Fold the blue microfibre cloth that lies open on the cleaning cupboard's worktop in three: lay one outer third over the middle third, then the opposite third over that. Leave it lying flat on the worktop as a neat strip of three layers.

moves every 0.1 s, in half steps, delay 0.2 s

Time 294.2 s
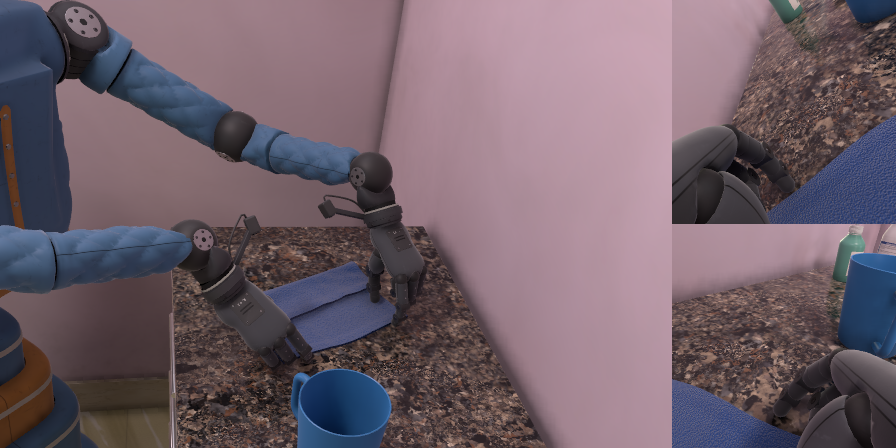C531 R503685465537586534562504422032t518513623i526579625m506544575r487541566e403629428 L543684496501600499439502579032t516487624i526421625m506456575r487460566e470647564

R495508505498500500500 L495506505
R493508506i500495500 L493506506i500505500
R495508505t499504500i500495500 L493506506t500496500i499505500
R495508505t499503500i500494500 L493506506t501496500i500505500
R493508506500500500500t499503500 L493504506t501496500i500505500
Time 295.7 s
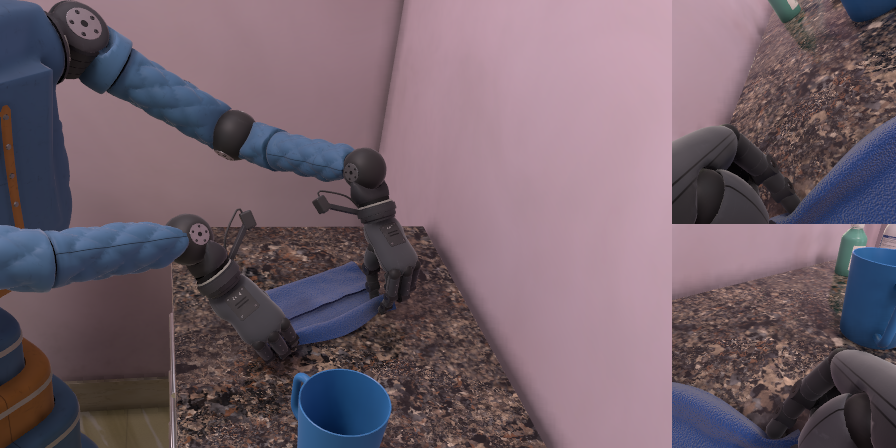C531 R501685469536586536562507422005t518529623i524556625m506544575r487541566e403630428 L540684499501600499439502579005t516471624i524442625m506456575r487460566e469649569

R493508506t499503500i500494499 L493506506t500495500i499508498
R493508506t499504500i500494498 L493506506t500495500i499507498
L495504505t501494500
R495504503500500502500t499502500i500498499 L497502505t501496499m500500499
R495500503t499503499i500493498 L497498503t501491497i499511496m500500497r500500498
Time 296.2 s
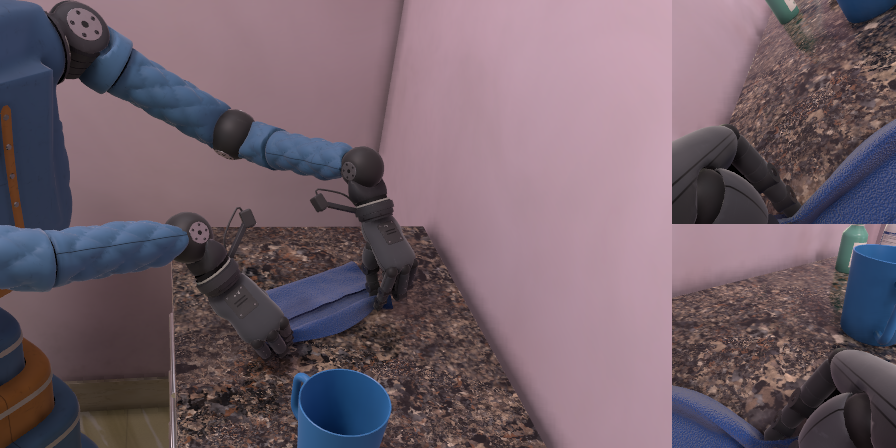C531 R500685469535586537562508422000t518533624i524553626m506544575r487541566e403630428 L539684500501600498440502580000t516465624i524447626m506456575r487460566e468649570

R497494503t499506498i499488496m500500497r500500498 L497492503t502487496i499516494r500500497
R495482503498500498500t500509497i499485494r500500497 L495480505m500500497
R493474506497500497500t500511497i499486494m500500497 L495472503m500500497r500500497
R494480501497500497500m500500497r500500497 L494480501m500500497r500500497
Rm500500497r500500497 Lm500500497
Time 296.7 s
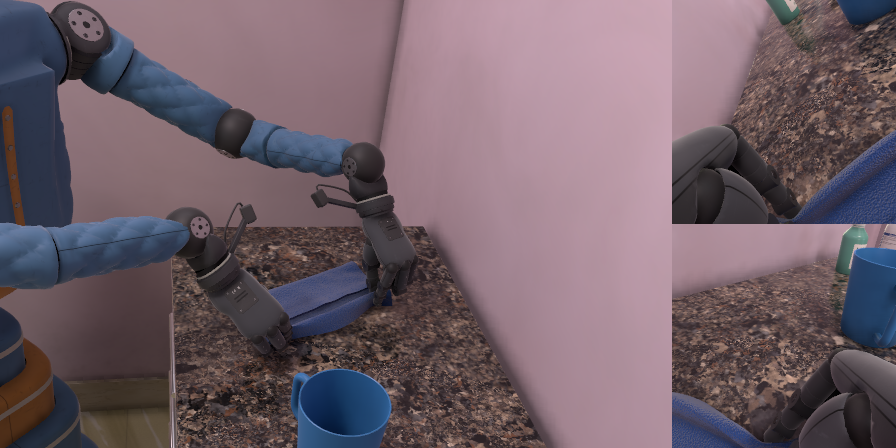C531 R500682470535586536562507422000t517533623i524551625m506544572r487541564e403628427 L539681501501600499440502580000t516465624i524449625m506456571r487460563e469648572

Rm500500497 Lm500500497r500500497
Rm500500497r500500497 Lm500500497
Rm500500497 Lm500500497r500499497
Rm500500497r500501497 Lm500500497
Rm500500497 Lm500500497r500499498
